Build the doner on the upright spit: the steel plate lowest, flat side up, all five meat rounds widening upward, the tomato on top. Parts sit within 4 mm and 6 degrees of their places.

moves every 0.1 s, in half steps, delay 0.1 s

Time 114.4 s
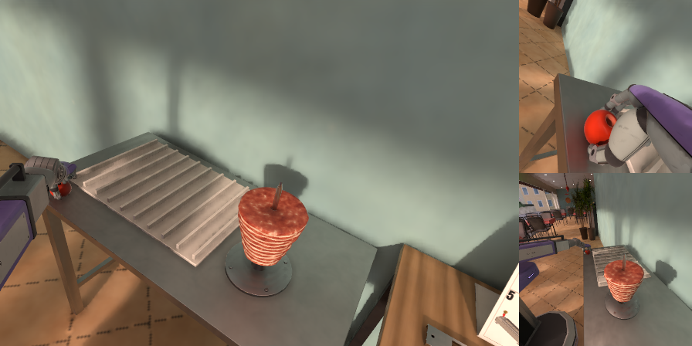C534 R371675444493598519469479593053t515512622i524579623m506580623r492528567l483530558e392627385

R502464499
R502432499
R502406496r500501498
R503406498
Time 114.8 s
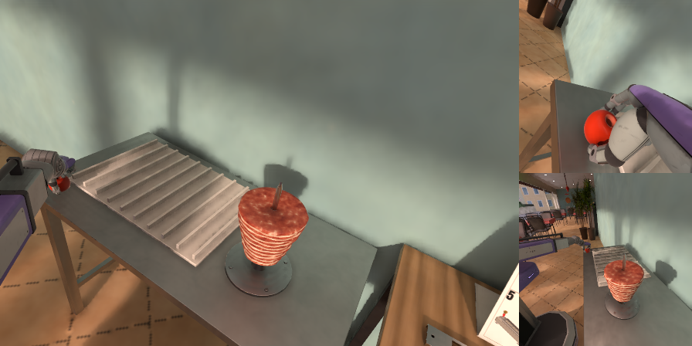C534 R371665444493598520469479593053t515512622i524579623m506580623r492528565l483531557e392619385

R502436499
R502470499
hold
hold
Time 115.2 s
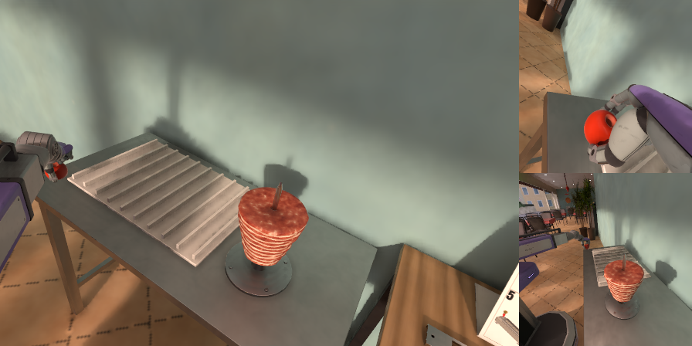C534 R371657444493598519469479593053t515512622i524579623m506580623r492529565l483531557e392613385

R543484491500502500500
R584470482500504500500
R615456474500506500500
R614452472500506500500
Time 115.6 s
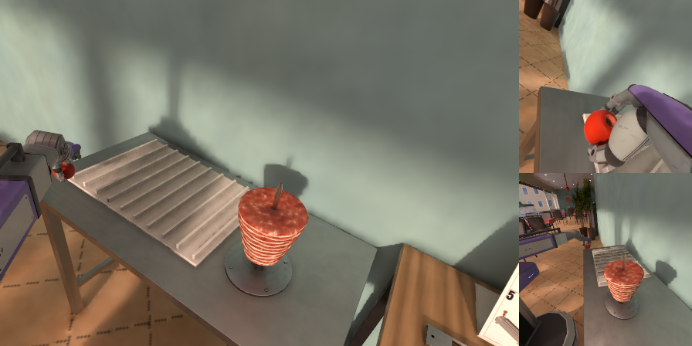C534 R383653441494598520471479593053t515512622i524579623m506580623r492529565l483531557e402609382

R613450471500508500500
R615448470498508501500
R615446470497508500500
R614446472499506498500
